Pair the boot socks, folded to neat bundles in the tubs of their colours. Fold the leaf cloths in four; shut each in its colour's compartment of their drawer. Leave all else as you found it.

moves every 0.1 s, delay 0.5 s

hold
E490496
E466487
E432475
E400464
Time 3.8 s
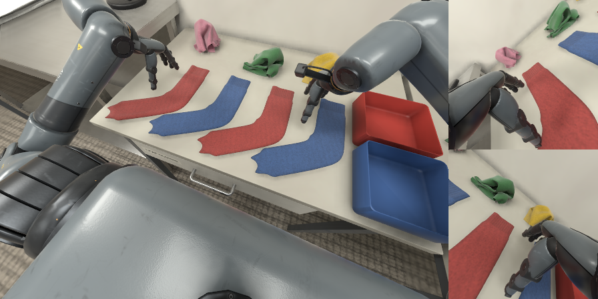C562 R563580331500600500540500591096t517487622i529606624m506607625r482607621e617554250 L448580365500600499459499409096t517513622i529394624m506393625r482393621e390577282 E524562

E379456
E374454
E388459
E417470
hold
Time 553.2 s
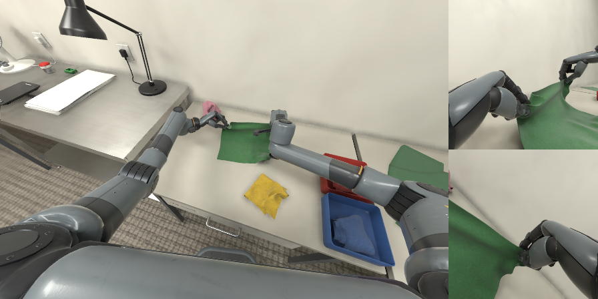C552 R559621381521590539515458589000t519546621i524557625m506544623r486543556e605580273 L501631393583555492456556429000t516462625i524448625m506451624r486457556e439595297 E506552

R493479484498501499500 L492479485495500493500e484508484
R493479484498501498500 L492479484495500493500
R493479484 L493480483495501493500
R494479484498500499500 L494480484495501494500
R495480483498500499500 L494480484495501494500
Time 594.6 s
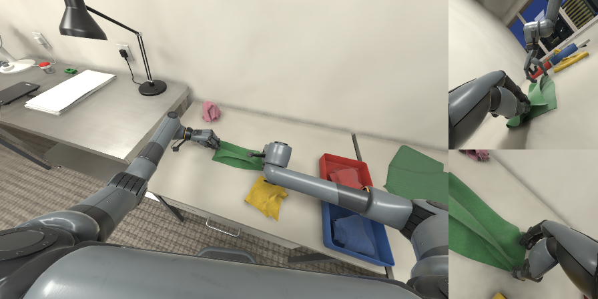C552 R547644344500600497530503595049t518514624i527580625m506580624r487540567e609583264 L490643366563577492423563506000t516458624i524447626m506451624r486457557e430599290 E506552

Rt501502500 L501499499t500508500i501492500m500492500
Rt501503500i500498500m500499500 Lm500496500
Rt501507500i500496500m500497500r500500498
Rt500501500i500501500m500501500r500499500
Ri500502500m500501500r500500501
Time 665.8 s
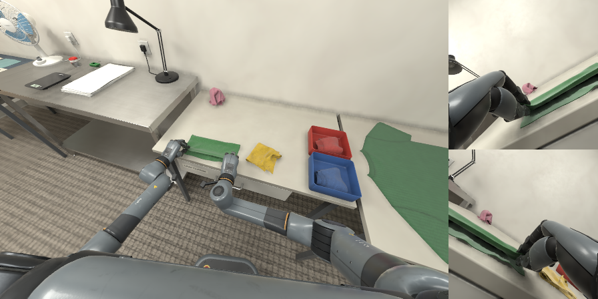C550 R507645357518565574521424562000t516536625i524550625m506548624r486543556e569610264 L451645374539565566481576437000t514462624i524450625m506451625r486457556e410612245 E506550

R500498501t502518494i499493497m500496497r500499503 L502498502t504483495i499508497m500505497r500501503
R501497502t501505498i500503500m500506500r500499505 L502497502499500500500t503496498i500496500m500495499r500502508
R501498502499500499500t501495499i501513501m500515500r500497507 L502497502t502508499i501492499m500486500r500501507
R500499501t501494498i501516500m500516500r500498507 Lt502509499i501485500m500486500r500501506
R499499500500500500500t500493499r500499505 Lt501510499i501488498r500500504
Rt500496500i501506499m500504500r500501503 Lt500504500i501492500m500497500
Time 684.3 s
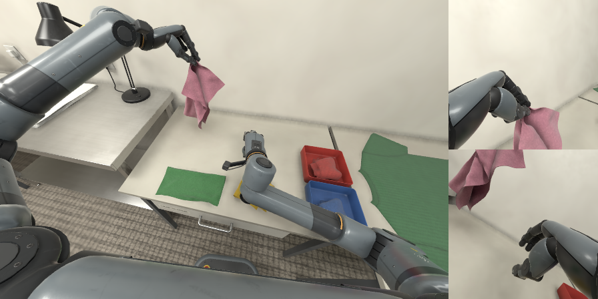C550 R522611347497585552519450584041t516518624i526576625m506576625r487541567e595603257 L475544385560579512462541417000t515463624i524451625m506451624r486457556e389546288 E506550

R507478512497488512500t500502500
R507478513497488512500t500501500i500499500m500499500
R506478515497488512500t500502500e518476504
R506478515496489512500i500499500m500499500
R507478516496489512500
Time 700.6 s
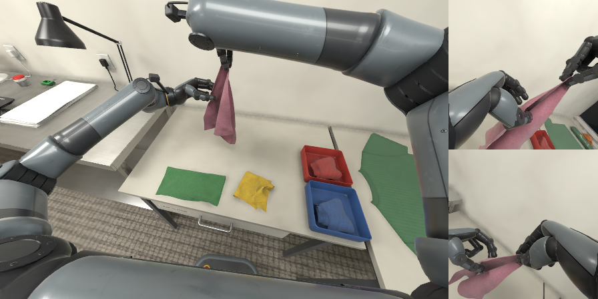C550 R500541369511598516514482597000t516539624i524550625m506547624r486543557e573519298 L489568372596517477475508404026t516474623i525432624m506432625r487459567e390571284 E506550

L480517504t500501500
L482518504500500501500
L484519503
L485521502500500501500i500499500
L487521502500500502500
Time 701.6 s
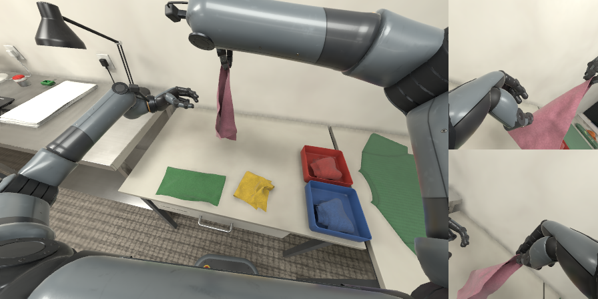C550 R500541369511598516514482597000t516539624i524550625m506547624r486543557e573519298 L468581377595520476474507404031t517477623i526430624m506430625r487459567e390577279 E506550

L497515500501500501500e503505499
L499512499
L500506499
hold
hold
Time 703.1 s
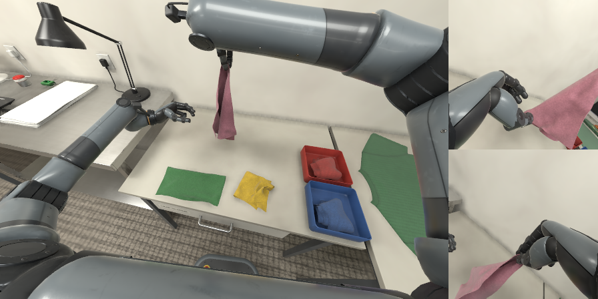C550 R500542369511598516514482597000t516539624i524550625m506547624r486543557e573519298 L463597377594524476474507404031t517477623i526429624m506430625r487459567e392582278 E506550

hold
hold
hold
hold
hold
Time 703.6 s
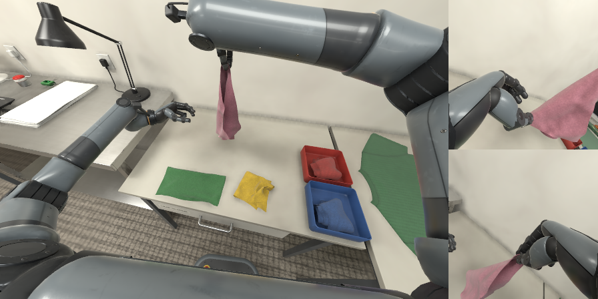C550 R500542369511598516514482597000t516539624i524550625m506547624r486543557e573519298 L463597377594524476474507404031t517477623i526429624m506430625r487459567e392582278 E506550

hold
hold
hold
hold
hold
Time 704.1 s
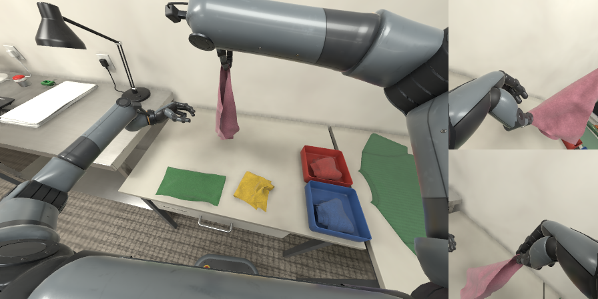C550 R500542369511598516514482597000t516539624i524550625m506547624r486543557e573519298 L463597377594524476474507404031t517477623i526429624m506430625r487459567e392582278 E506550

hold
hold
hold
hold
hold
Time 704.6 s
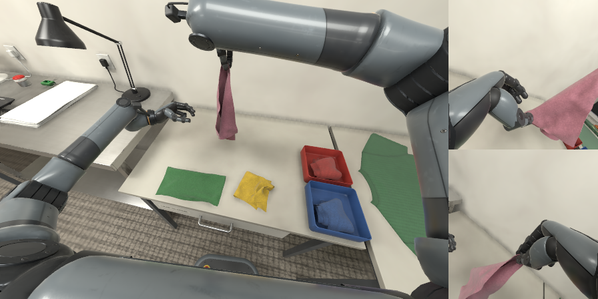C550 R500542369511598516514482597000t516539624i524550625m506547624r486543557e573519298 L463597377594524476474507404031t517477623i526429624m506430625r487459567e392582278 E506550

hold
hold
hold
hold
hold
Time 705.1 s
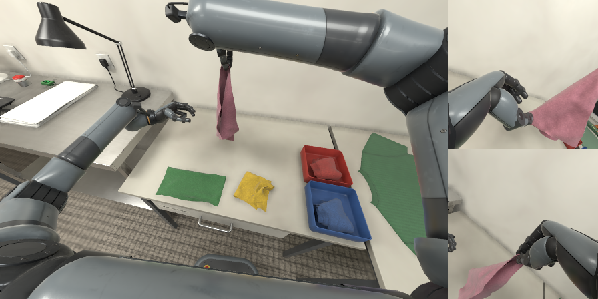C550 R500542369511598516514482597000t516539624i524550625m506547624r486543557e573519298 L463597377594524476474507404031t517477623i526429624m506430625r487459567e392582278 E506550

hold
hold
hold
hold
hold
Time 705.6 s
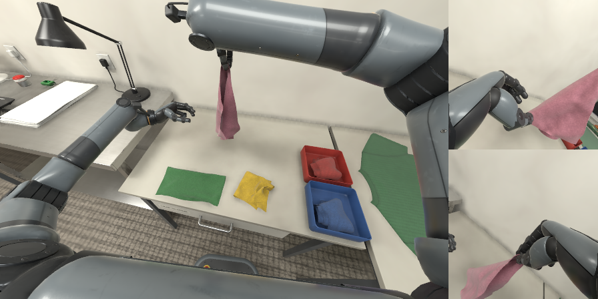C550 R500542369511598516514482597000t516539624i524550625m506547624r486543557e573519298 L463597377594524476474507404031t517477623i526429624m506430625r487459567e392582278 E506550

hold
hold
hold
hold
hold
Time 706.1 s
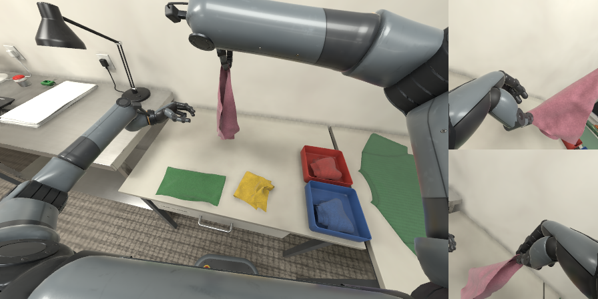C550 R500542369511598516514482597000t516539624i524550625m506547624r486543557e573519298 L463597377594524476474507404031t517477623i526429624m506430625r487459567e392582278 E506550

hold
hold
hold
hold
hold
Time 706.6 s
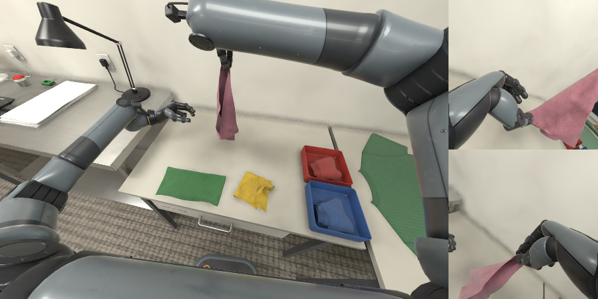C550 R500542369511598516514482597000t516539624i524550625m506547624r486543557e573519298 L463597377594524476474507404031t517477623i526429624m506430625r487459567e392582278 E506550

hold
hold
hold
hold
hold
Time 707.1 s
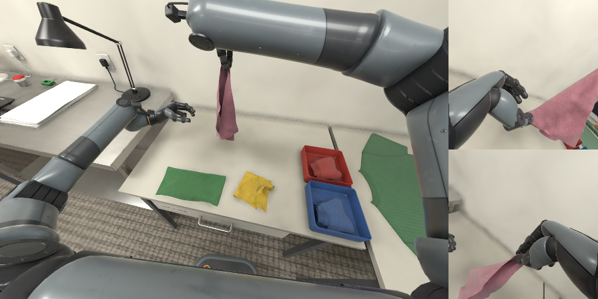C550 R500541369511598516514482597000t516539624i524550625m506547624r486543557e573519298 L463597377594524476474507404031t517477623i526429624m506430625r487459567e392582278 E506550

hold
hold
hold
hold
hold
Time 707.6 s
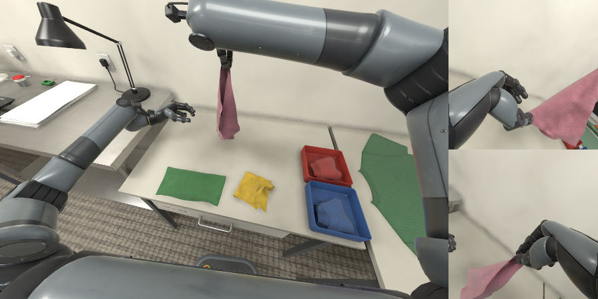C550 R500542369511598516514482597000t516539624i524550625m506547624r486543557e573519298 L463597377594524476474507404031t517477623i526429624m506430625r487459567e392582278 E506550

hold
hold
hold
hold
hold
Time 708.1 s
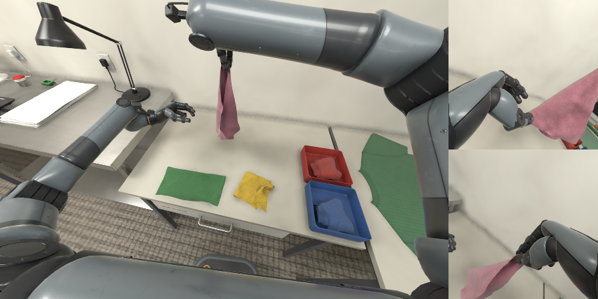C550 R500542369511598516514482597000t516539624i524550625m506547624r486543557e573519298 L463597377594524476474507404031t517477623i526429624m506430625r487459567e392582278 E506550

hold
hold
hold
hold
hold
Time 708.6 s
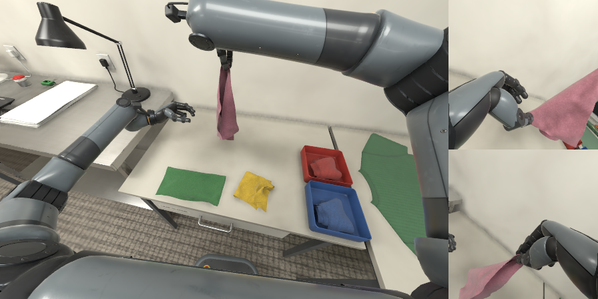C550 R500542369511598516514482597000t516539624i524550625m506547624r486543557e573519298 L463597377594524476474507404031t517477623i526429624m506430625r487459567e392582278 E506550

hold
R500500501500501499500 L499501497499497500500
R500500501500502499500 L497501493499493500500
R500501501500503500500 L496501488499490499500
R500501501500504500500 L496501485499488498500
R500501502500505500500 L496501485499487498500
R500501502500505500500 L497502486498487498500
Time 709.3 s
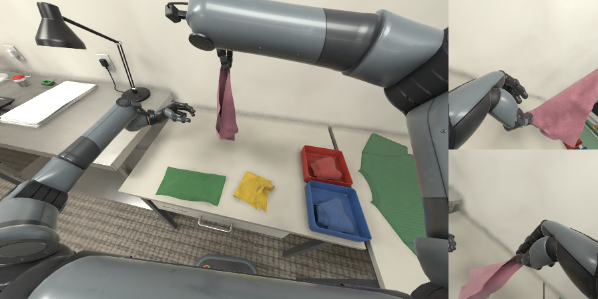C550 R500542369511598516514482597000t516539624i524550625m506547624r486543557e573519298 L463597377594524477475507403031t517477623i526429624m506430625r487459567e392582278 E506550

R501501502500505500500 L497502486498487498500
R501501502500505500500 L498501486498487498500
R501501502500505500500 L498501486498486498500
R501502502500505500500 L498501487499486498500
R501501502500505500500 L499501487499487498500
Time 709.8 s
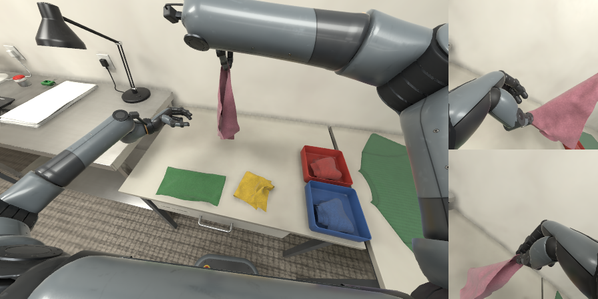C550 R501542370513598515521482596000t516539624i524550625m506547624r486543557e570519299 L461598371598521496495504400031t517477623i526429624m506430625r487459567e384580266 E506550

R501501502500505500500 L499501488499487498500
R500501502500504500500 L500501488499487497500
R500501502501504500500 L502501488499487497500
R501501502501504500500e495497500 L504502487499487497500
R501501502500504500500e494496500 L506501486499487498500
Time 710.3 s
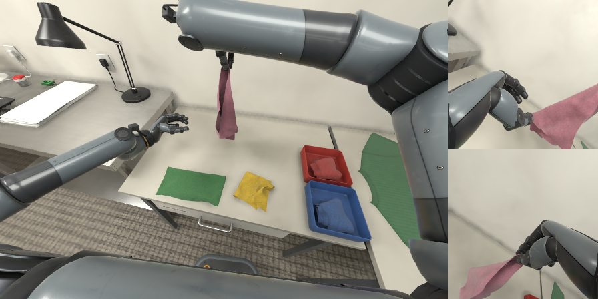C550 R501543371514598514530483594000t516539624i524550625m506547624r486543557e567519300 L459598365596518521521501402031t517477623i526429624m506430625r487459567e376568257 E506550

R500501501500504500500 L508501486500487498500
R500501501500504500500 L509501487500487497500e501514499
R501501502500504500500 L510502486499487497500e503520499
R501501502500504500500 L511501487499487497500
R500501502500504500500 L513501488499487497500
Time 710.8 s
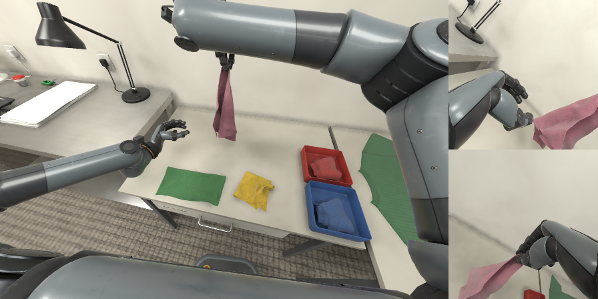C550 R501544372515598513538482591000t516540624i524550625m506547624r486543557e564519300 L460599359589514544544497410031t517477623i526429624m506430625r487459567e374556257 E506550

R500501501500504500500 L514501489500487497500
R501501501500504500500 L513501490500486497500
R501501502500504500500 L513501492500486497500
R500500502500504500500 L514502493500487497500
R500500501500503500500 L515503494501487497500
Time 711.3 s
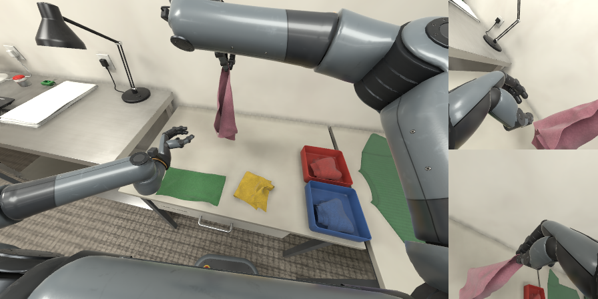C550 R502544373516598512544482588000t516540624i524550625m506547624r486543557e562518300 L464600352576511564565494424031t517477623i526429624m506430625r487459567e375564257 E506550

R500501501500503500500 L515504494501487497500
R501501502500503500500 L517504493501487497500
R501501501500502500500 L518504493500487497500
R500500501500502500500 L518503493500487498500
R500500501500503500500 L516503494501488498500
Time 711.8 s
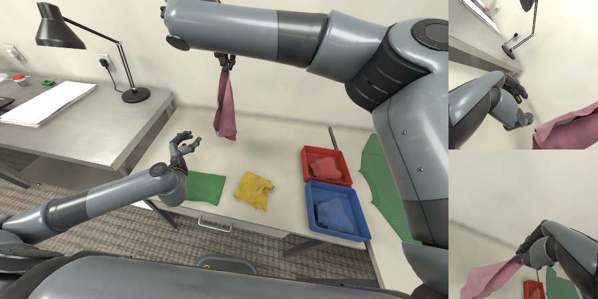C550 R501545374516598510551483584000t516540624i524550625m506547624r486543557e558519301 L471600348558508581581490443031t517477623i526429624m506430625r487459567e384583259 E506550

L514504495501489498500
R500500500500502500500 L512503497500492498500e525513507
R501500500 L509502498500494498500e518508506
L505501499
hold
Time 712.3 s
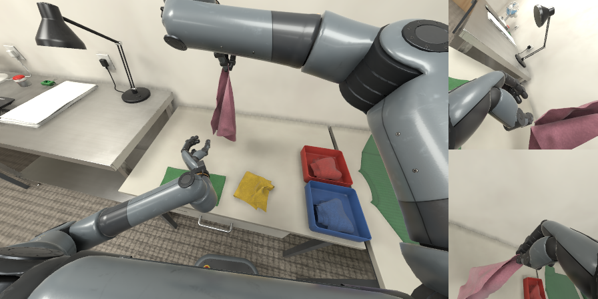C550 R502545375517598509555483582000t516540624i524550625m506547624r486543557e556519301 L479602345537505593592486464031t517477623i526429624m506430625r487459567e401603261 E506550

hold
hold
hold
hold
L502500502i500501500
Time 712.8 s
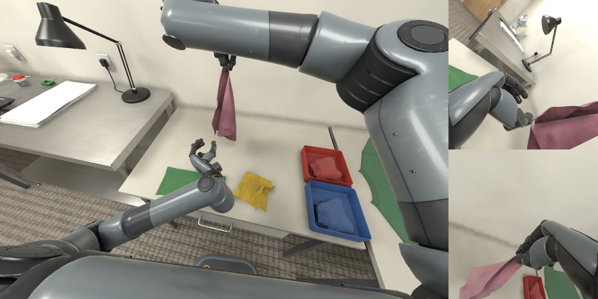C550 R502545375517598509557483581000t516540624i524550625m506547624r486543557e555519301 L483604343526503597595484475031t517477623i526429624m506430625r487459567e413610263 E506550

L504501505t500499500i500502500m500501500
L507501509t500496500m500502500r500500499
L509501512t500498500r500501500
L508501513500499501500t500497500i500502500m500502500
L507501513t501491498i500505499m500505498r500500497
R500500500 L505500513t500499500i500501500m500501500r500499500
L504500513t500495499i500502500m500503499r500499499
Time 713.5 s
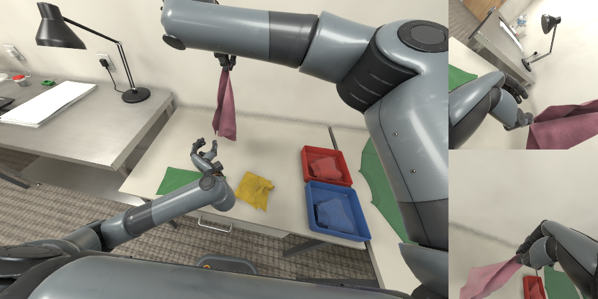C550 R502545375517598509557483581000t516540624i524550625m506547624r486543557e555519301 L484604345526503596595484475030t517476623i526430624m506430625r487459567e414610264 E506550

L503500514t499503501i500500501m500499501r500500502e504498509
L504500514t500499500i500501500m500501500r500500501e504497510
L503500514t500503501m500499501
L502501512t500501500
L502500509
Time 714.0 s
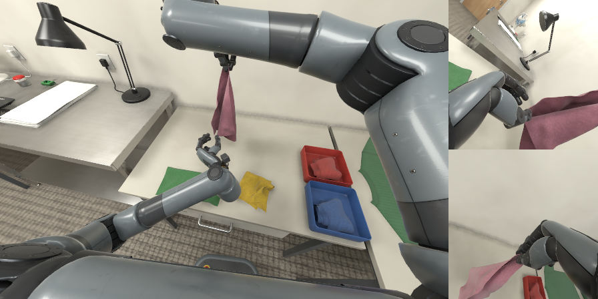C550 R502545375517598509557483581000t516540624i524550625m506547624r486543557e555519301 L488604352525503597596485476020t517470623i525434624m506434624r487460565e419611268 E506550

L501499506t500501500
L500500503m500501500
hold
hold
hold
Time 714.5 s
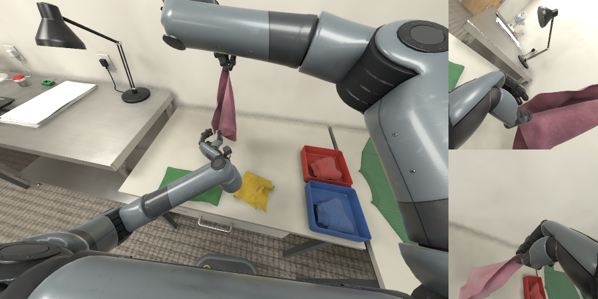C550 R502545375517598509557483581000t516540624i524550625m506547624r486543557e555519301 L490604359525503597596484476021t517471623i525435624m506434625r487459567e422610272 E506550

hold
Lt500498500i500501500m500503500
L500500499t500499500i500499500m500501500
L500500499501500500500t500493499i500503500m500503499r500500499
L500500499t500497500i500504500m500505500r500501500
L500500499500501499500t500497500
Lt500498500i500504500m500504500r500500501
L500500499500500500500t500497501i500504501m500505500
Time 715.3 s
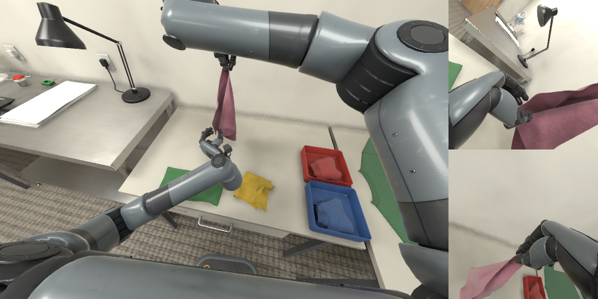C550 R502545375517598509557483581000t516540624i524550625m506547624r486543557e555519301 L490604361525503597596484475020t517472623i525435624m506436625r487459567e423610273 E506550

Li500504500m500505500
L501500500t500497500i500505500m500505500
Lt500495500i499506500m500504500
L500500500t500495500m500505500
Lt500495500i499506500m500505500
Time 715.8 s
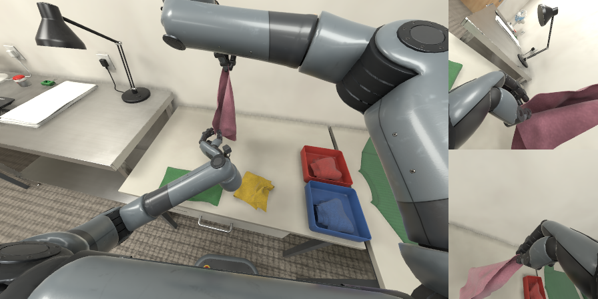C550 R502545375517598509557483581000t516540624i524550625m506547624r486543557e555519301 L490605360526503596595484475010t517467623i525439624m506441625r487460567e422610273 E506550

Lt500494500i499507499m500505500
Lt500493499m500504499
Lt500490497m500505497r500500499
Lt501482494i499509497m500509495r500500497
Lt502475490i499513495m500512493
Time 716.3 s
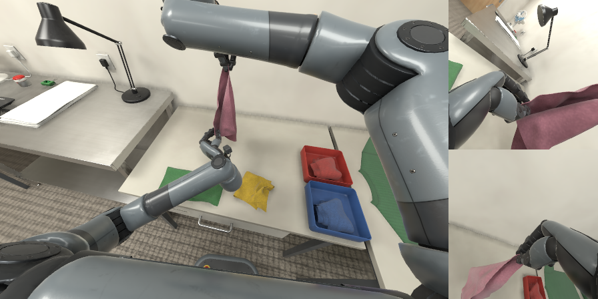C550 R502545375517598509557483581000t516540624i524550625m506547624r486543557e555519301 L490605360526502597595484475000t517462624i524446625m506448625r487460567e423610273 E506550

Lr500500497
Lr500500497
Lt503476491r500500497
Lr500500497
Lr500500497
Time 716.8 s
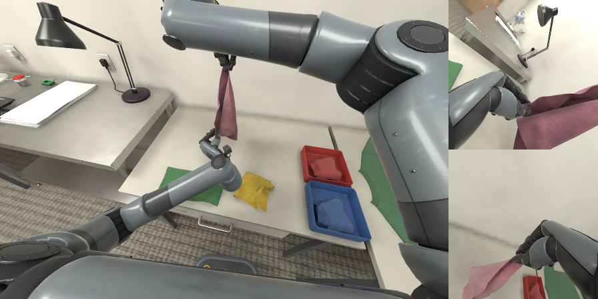C550 R502545375517598509557483581000t516540624i524550625m506547624r486543557e555519301 L490605360526503597595484475000t517462625i524449625m506450626r487460566e423610273 E506550

hold
Lr500499497
hold
hold
Lr500499499
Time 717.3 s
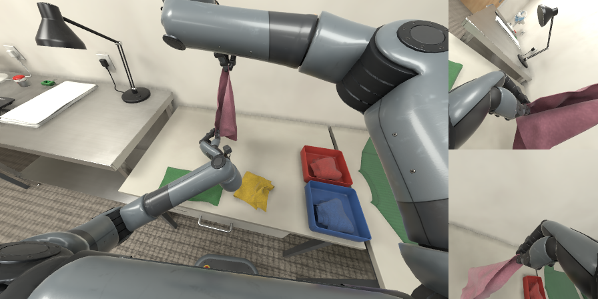C550 R502545375517598509557483581000t516540624i524550625m506547624r486543557e555519301 L490605360526503597595484475000t516461625i524450625m506452625r487460561e423610273 E506550

hold
Lr500499499
hold
hold
hold
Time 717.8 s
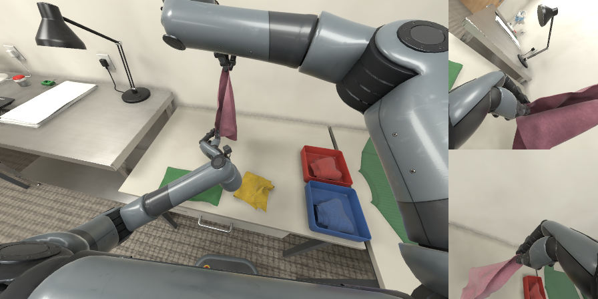C550 R502545375517598509557483581000t516540624i524550625m506547624r486543557e555519301 L490605360526503597595484475000t516461625i524450625m506452625r487459557e423610273 E506550

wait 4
R501498498501499500500 L496497501500504500500
R502496497501498500500 L491493502501508500500
R503495495501497500500 L486490503501512499500
R504494493502495501500 L484487504500515499500
R505495493502495501500 L484487505500516499500e458477495
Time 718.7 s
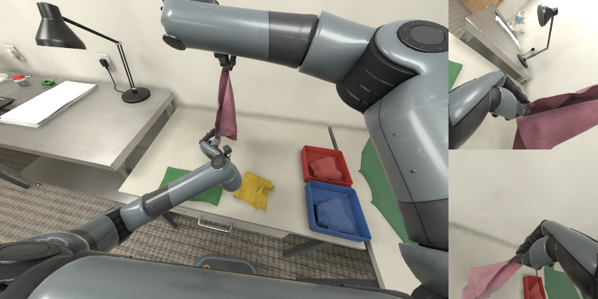C550 R502545375517598509557483581000t516540624i524550625m506547624r486543557e555519301 L490605360526503597595484475000t516461625i524450625m506452625r486457556e423610273 E506550

R505496494502495501500 L484487505501516499500
R504498495502495501500 L484488505501516500500
R504498494501495501500 L484489505501517500500
R504499494501495500500 L484489505501517500500
R504499494502495501500 L484490505501516500500
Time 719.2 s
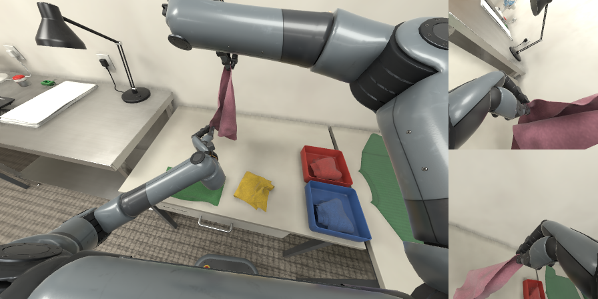C550 R504543373516598513552481583000t516540624i524550625m506547624r486543557e560519300 L485600362544502590589483457000t516461625i524450625m506452625r486457556e410605270 E506550

R504501495501496501500 L484490506501516501500e473459494
R505504496501496501500 L484491507502516502500e476451500
R504506496501496502500 L484492508502517502500e480452500
R504507496501496502500 L484493509502516502500e486461498
R504508496501495501500 L485492508502516502500e491469497
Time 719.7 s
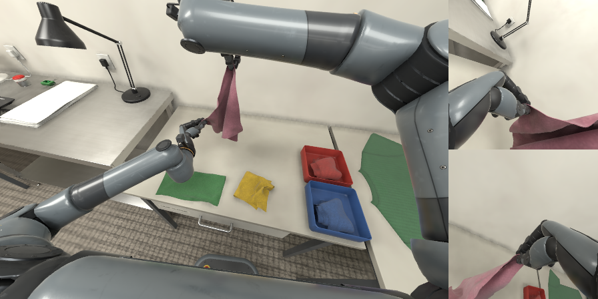C550 R506542370513598517544479587000t516540624i524550625m506547624r486543557e568519299 L477594364569500572571484432000t516461624i524450625m506452625r486457556e390589267 E506550

R504508496501495501500 L486493507502516502500e493476496
R504510496500496502500 L487493507502516502500e496489495
R503511496501496502500 L488494507502516503500e498503493
R503510495501496502500 L489494507502516503500e500516491
R503510495501496502500 L489493506503515504500e504527492
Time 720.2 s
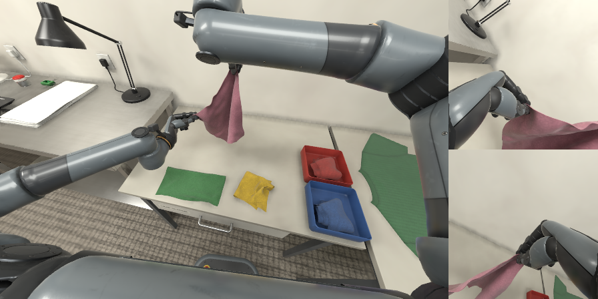C550 R508545368509597521537478590000t516540624i524550625m506547624r486543557e575521298 L469589367587500549548488413000t516460624i524449625m506452625r486457556e379566265 E506550

R503511494501496501500 L489493504503513507500e504521495
R503513494501496501500 L490493502504511510500e503510500
R503514494501497502500 L491491502505511512500
R503515494501497502500e512505495 L492491501505511512500
R503515493501497502500 L493491500505510511500
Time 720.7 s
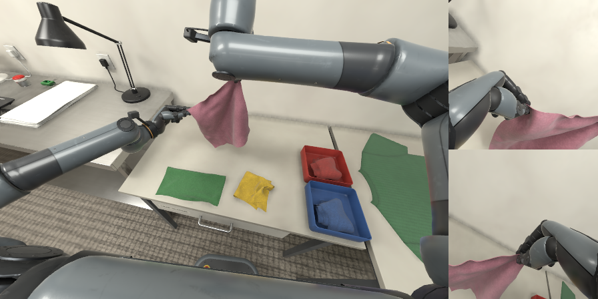C550 R509550366504597523530477592000t516540624i524550625m506547624r486543557e583524296 L463586370598503520520493402000t516460624i524449625m506451625r486457556e377563262 E506550

R502515492500497502500 L493492500505510511500
R501515492500497502500 L494492500505511511500
R501514492501497502500 L495493499504510512500
R501513493501498502500 L496494498504507513500
R500512493501498501500 L497495497505504514500
